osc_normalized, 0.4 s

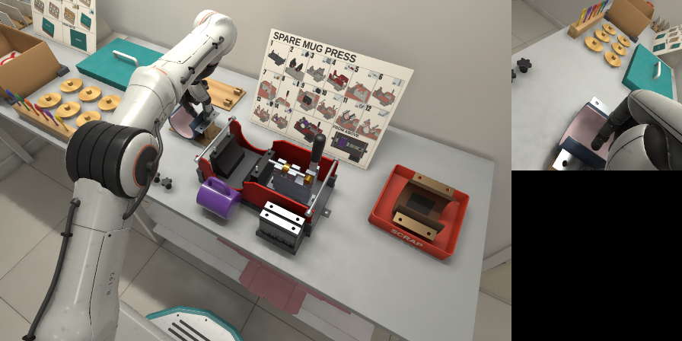R 716 271 90, 0 -18 -98, -1 98 -18, 15, tips 21 41 177, 22 92 178, 8 63 106, -14 57 94, -31 55 85. Base. Camera 223 -234 730, 50 31 -81, 51 -86 -2

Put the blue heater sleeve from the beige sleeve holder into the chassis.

[0.000, 0.000, 0.000, 0.000, 0.000, 0.000, 0.90, -0.001, 0.033, 0.000, 0.003, -0.041, 0.005, 0.000, 0.000, 0.000, 0.000, 0.000, 0.000, 0.000, 0.000, 0.000, 0.000, 0.000, 0.000]
